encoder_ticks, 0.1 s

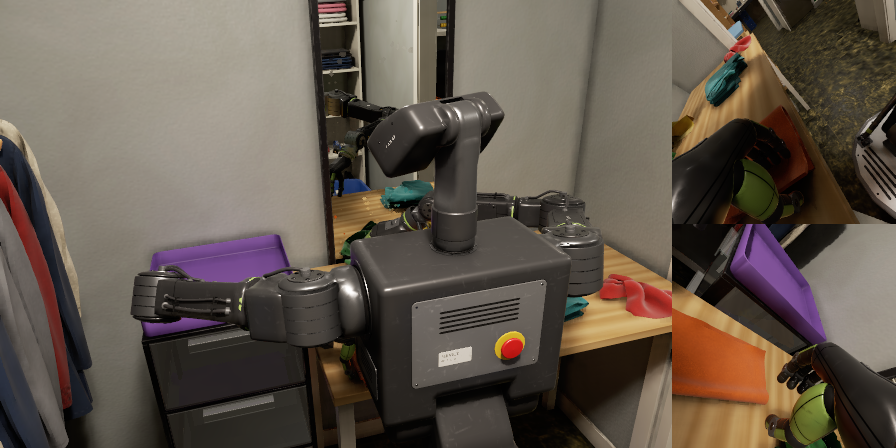R joints 80 36 -86 89 83 -39 -22, 579 -55 932, 30 7 -95, 34 93 17, 40, tips 15 20 124, 21 74 126, 4 75 125, -12 75 122, -27 77 109. L joints 79 53 -113 129 73 -31 -14, 287 80 819, 0 -6 -100, -1 100 -6, 42, tips 15 -19 124, 21 -75 125, 4 -76 125, -13 -76 122, -27 -78 109. Torso joints 406. Base. Camera -609 303 1580, 90 -18 -40, -22 -97 -6
2953,2462,1074,3064,2993,1605,1799,40,15,20,124,21,74,126,4,75,125,-12,75,122,-27,77,109,2942,2654,767,3511,2882,1697,1884,42,15,-19,124,21,-75,125,4,-76,125,-13,-76,122,-27,-78,109,406,0,0,2048

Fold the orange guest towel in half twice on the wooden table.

2953,2462,1074,3063,2994,1605,1799,40,15,19,124,21,75,126,4,75,125,-12,75,122,-27,77,109,2935,2650,766,3505,2876,1700,1885,42,15,-19,124,21,-75,125,4,-76,125,-13,-76,122,-27,-77,109,406,0,0,2048
